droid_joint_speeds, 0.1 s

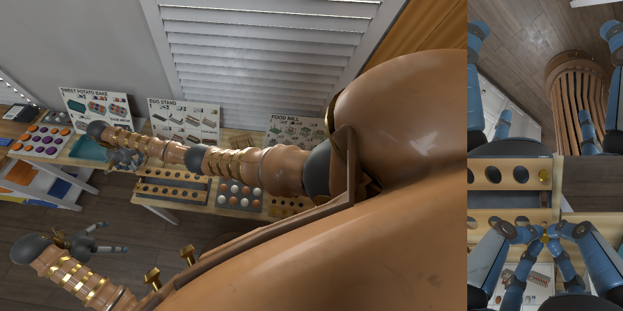R joints -19 45 -26 54 18 -95 37, 727 146 161, 0 0 -100, 100 6 0, 15, tips 0 -17 178, 17 -1 178, 1 17 178, -17 -1 178. L joints -3 -6 27 119 3 -113 127, 435 418 131, 0 0 -100, 86 -50 0, 195, tips 0 110 179, 110 0 179, 0 -110 179, -110 0 179. Torso joints 562. Base. Camera 92 -35 990, 41 -28 -86, -56 -83 0

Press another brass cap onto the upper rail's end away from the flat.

[-0.01, -0.05, 0.00, -0.09, -0.02, 0.13, -0.02, 1.00, 0.000, 0.000, 0.000, 0.000, 0.000, 0.000, 0.000, 0.000, 0.000, 0.000, 0.000, 0.000, 0.00, 0.00, 0.00, 0.00, 0.00, 0.00, 0.00, 0.00, 0.000, 0.000, 0.000, 0.000, 0.000, 0.000, 0.000, 0.000, 0.000, 0.000, 0.000, 0.000, -0.001, 0.000, 0.000, 0.00]
